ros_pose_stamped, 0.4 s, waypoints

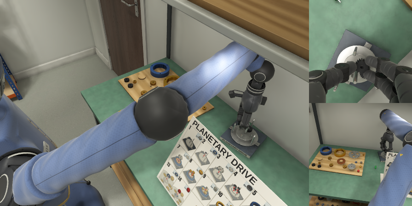R 910 -378 96, 0 -1 -100, 77 64 0, 14, tips 0 -19 176, 15 18 178, -15 17 177. Base. Camera 293 -747 844, 34 62 -71, 87 -49 -2
pose: {position: {x: 0.9105, y: -0.3783, z: 0.0959}, orientation: {x: 0.423, y: 0.906, z: -0.002, w: 0.002}}
gripper: {position: 0.0142}
thumb: {thumb_x: 0.0000, thumb_y: -0.0190, thumb_z: 0.1760}
index: {index_x: 0.0152, index_y: 0.0179, index_z: 0.1778}
middle: {middle_x: -0.0152, middle_y: 0.0174, middle_z: 0.1774}
base: {forward: 0.0000, left: 0.0000, turn_left: 0.000}

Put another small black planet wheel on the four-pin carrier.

pose: {position: {x: 0.9102, y: -0.3780, z: 0.0790}, orientation: {x: 0.423, y: 0.906, z: -0.001, w: 0.003}}
gripper: {position: 0.0000}
thumb: {thumb_x: 0.0000, thumb_y: -0.0077, thumb_z: 0.1718}
index: {index_x: 0.0152, index_y: 0.0076, index_z: 0.1742}
middle: {middle_x: -0.0152, middle_y: 0.0089, middle_z: 0.1745}
base: {forward: 0.0000, left: 0.0001, turn_left: 0.000}
